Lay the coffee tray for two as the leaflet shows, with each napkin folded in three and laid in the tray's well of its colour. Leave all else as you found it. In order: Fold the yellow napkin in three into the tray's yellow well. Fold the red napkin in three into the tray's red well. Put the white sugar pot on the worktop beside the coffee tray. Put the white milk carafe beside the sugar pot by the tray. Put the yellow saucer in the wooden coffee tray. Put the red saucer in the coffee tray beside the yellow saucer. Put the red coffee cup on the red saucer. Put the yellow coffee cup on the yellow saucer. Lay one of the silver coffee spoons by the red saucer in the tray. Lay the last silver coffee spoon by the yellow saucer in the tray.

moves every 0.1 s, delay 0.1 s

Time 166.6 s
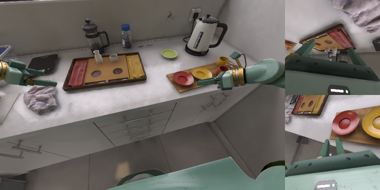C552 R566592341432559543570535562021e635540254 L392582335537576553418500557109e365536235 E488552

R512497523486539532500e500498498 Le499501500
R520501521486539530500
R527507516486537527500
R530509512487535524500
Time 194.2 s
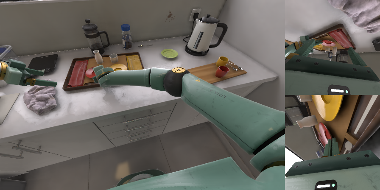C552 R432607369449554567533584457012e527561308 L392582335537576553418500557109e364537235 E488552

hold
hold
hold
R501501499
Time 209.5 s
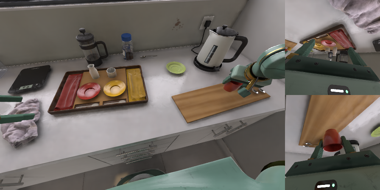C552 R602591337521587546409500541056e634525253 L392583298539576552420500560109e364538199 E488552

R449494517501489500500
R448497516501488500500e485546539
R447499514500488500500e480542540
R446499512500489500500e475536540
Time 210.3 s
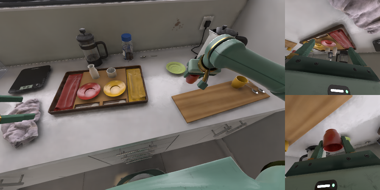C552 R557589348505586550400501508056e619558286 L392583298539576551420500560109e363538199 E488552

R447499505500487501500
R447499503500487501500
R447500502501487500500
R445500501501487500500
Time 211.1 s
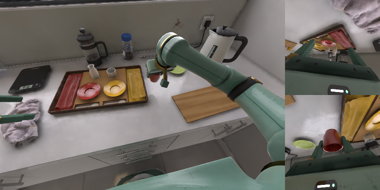C552 R510590350486587548405501470056e586568307 L392583298539576551420500560109e364538199 E488552

R448500497501488501500
R447500496500488500500
R447499495500489500500
R446499492500490501500e455502502
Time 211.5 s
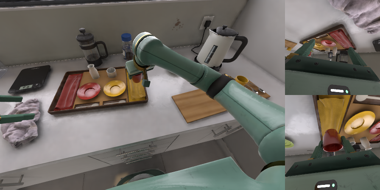C552 R487590348478587545411501454056e568569311 L392583298539576552420500560109e364538199 E488552

R445499490500491501500
R445501491501491501500
R446503492501490501500
R447505492500490501500
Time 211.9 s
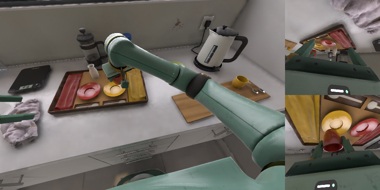C552 R463590345472587541419501442056e548569312 L392583298539576552420500560109e364538198 E488552

R448506492500491501500
R450508492501491501500
R453510493501491501500
R456515495500492501500
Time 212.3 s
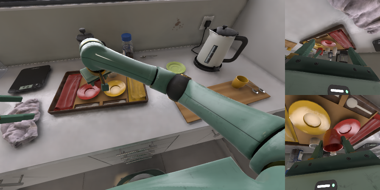C552 R441593341467587537427501431056e530566308 L392583298539576551420500560109e364538198 E488552

R461519496500493501500
R471519498501495501500
R482515500501497502500
R492508501
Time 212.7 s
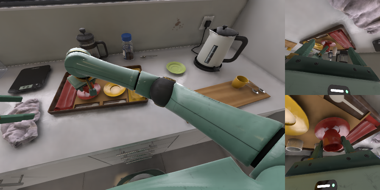C552 R426601339463587534434501425056e516564301 L392583298539576551420500560109e364538198 E488552

R499503501
hold
hold
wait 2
R501500500
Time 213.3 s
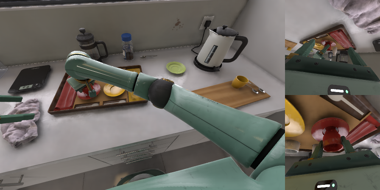C552 R425602340462586534434501425056e515564300 L392583298539576552420500560109e364538198 E488552

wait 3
R501500501
hold
R501501501
R501502500
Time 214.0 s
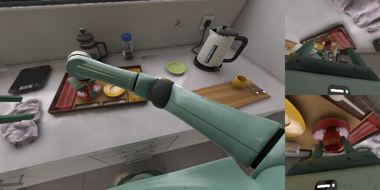C552 R425603340462586534434501425056e515564300 L392583298539576552420500560109e364538198 E488552

R501503500
R501503500
R501503500
R500502500
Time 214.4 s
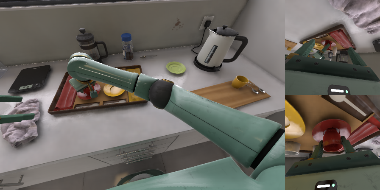C552 R425604340462586534434501425056e515565300 L392583298539576552420500560109e364538198 E488552

R500502500
R500501500
hold
R501500500
hold
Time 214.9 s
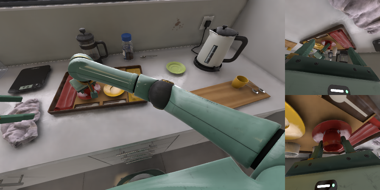C552 R425605341462586534434501425056e515565300 L392583298539576552420500560109e364538198 E488552

hold
R500500500500500499514
R500501500500500499516
R500501499500500500500
hold
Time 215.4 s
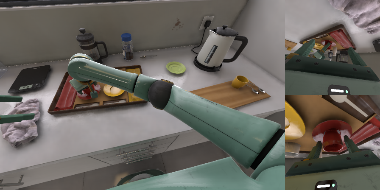C552 R425606341463586534434501425072e515565299 L392583298539576552420500560109e364538198 E488552

R500498499
R500497500
hold
hold
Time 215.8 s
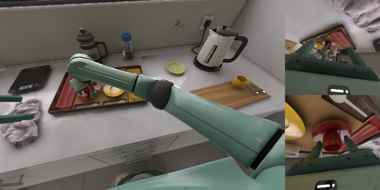C552 R425605341462586534434501425072e515565299 L392583298539576552420500560109e364538198 E488552

hold
R501490498500500500504
R503479496
R506469494
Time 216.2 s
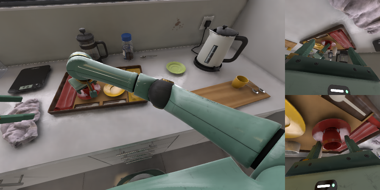C552 R425602340462586534434501425076e515564300 L392583298539576551420500560109e364538198 E488552

R509465493
R515471494500503500500
R522480495500506500500
R533486498500508500500e525504513
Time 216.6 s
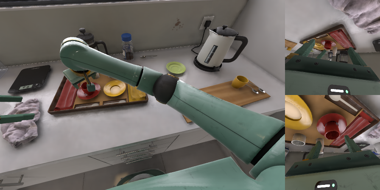C552 R430590338463586535432501426076e518562303 L392583298539576552420500560109e364538199 E488552

R543489500499509500500
R550490503499509499500
R553491505499509499500
R554494505499509499500
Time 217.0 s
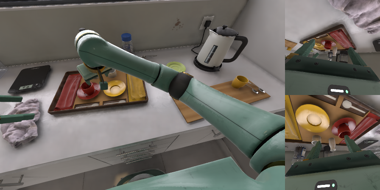C552 R449585338467586539424500435076e531565309 L392583298539576552420500560109e364538198 E488552

R555496505499509499500
R553498506500510499500
R549500506500510499500
R547501505499510499500
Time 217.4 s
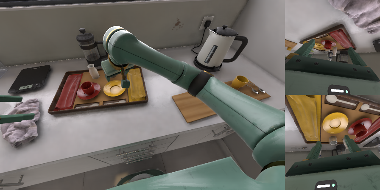C552 R471583341473586544416500447076e549567313 L392583298539576552420500560109e363538198 E488552

R548501504499510500500
R548500504499511500500e539499498
R549500505499511499500e537498496
R548500506500510499500
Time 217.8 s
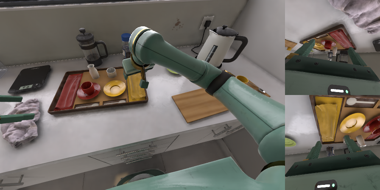C552 R491583342479586546409500460076e566566313 L392583298539576552420500560109e363538198 E488552

R547500507500510499500
R548500507499511499500
R549501507499511500500
R548501507500511500500e536499486
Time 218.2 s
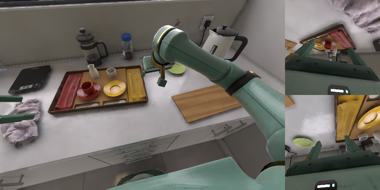C552 R511583346487586549403500474076e582564310 L392583298539576552420500560109e364538198 E488552

R548501507500510499500e533499484
R548501506499510499500e534497482
R549501504500510500500
R548501502500511500500
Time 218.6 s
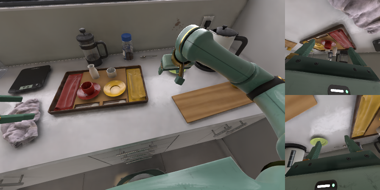C552 R532584348494586550401500489076e598564303 L392583298539576552420500560109e364538198 E488552

R547500501500511500500
R546499501500510500500
R547498499500509499500
R548499496500509499500
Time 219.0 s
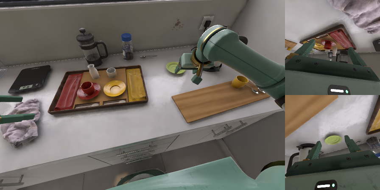C552 R552584349502586551400500504076e612560293 L392583298539576552420500560109e364538199 E488552

R548500493499510500500
R549500491499510500500
R550500490500510500500
R551501489500509500500
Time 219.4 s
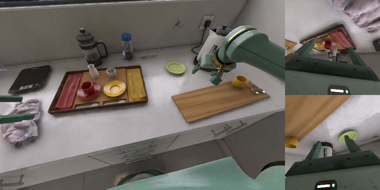C552 R573584346509586549402500518076e624552280 L392583298539576552420500560109e364538198 E488552

R551501489500509500500
R550502489500509500500
R549502490500510500500
R548503492500510500500
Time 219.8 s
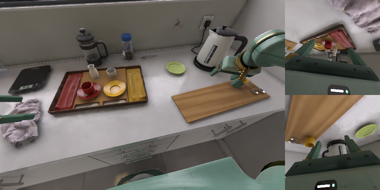C552 R594585342515586548405500531076e633536262 L392583298539576552420500560109e363538199 E488552

R546503494500509500500
R544504497499509500500
R542504500499509499500
R539506505500509499500
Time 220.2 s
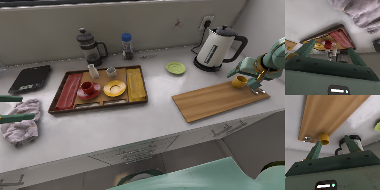C552 R614587340522587545410500544076e634524252 L392583298539576552420500560109e363538199 E488552

R536508511500508500500
R534516520500507500500
R530525527500506500500
R522531525500505500500
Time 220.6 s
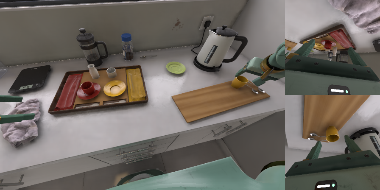C552 R630592347527587542416500554076e635526254 L392583298539576552420500560109e364538199 E488552

R513532519501503499500
R506527511
R502519506
R500510503500500500500
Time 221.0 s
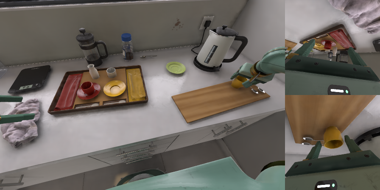C552 R635604354529586541418500557076e634537262 L392583298539576552420500560109e363538199 E488552

R499504501
hold
hold
hold
R500499500500500500485
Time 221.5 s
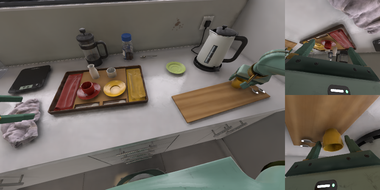C552 R635606354529587541418500557076e633539263 L392583298539576552420500560109e363538199 E488552

hold
hold
hold
R500500499500500500460
